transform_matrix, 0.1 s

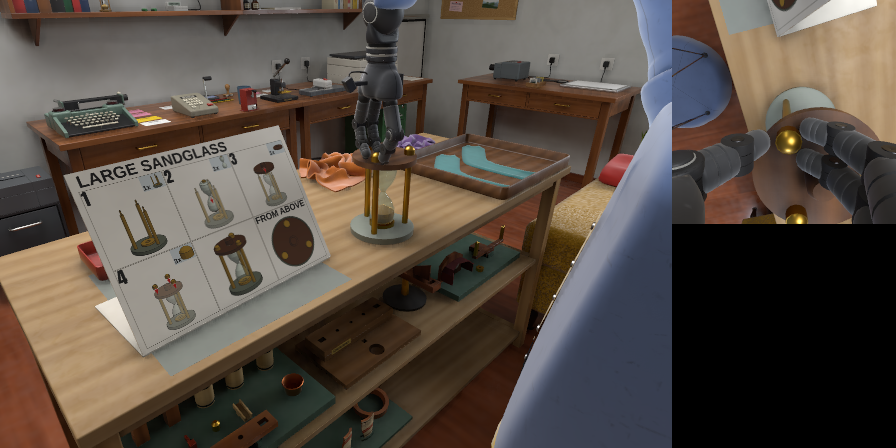R 608 -133 218, 0 0 -100, 95 -32 0, 25, tips 0 -24 176, 15 23 178, -15 23 178. Base. Camera 24 578 493, 63 -64 -44, -71 -70 -1
matrix: 0.316 0.949 0.001 0.608 0.949 -0.316 -0.001 -0.133 -0.001 0.001 -1.000 0.218; gripper: 0.025; thumb: 0.000 -0.024 0.176; index: 0.015 0.023 0.178; middle: -0.015 0.023 0.178
base: 0.000 0.000 0.000

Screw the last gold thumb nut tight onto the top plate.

matrix: 0.318 0.948 0.000 0.608 0.948 -0.318 -0.001 -0.134 -0.001 0.001 -1.000 0.216; middle: -0.015 0.024 0.178
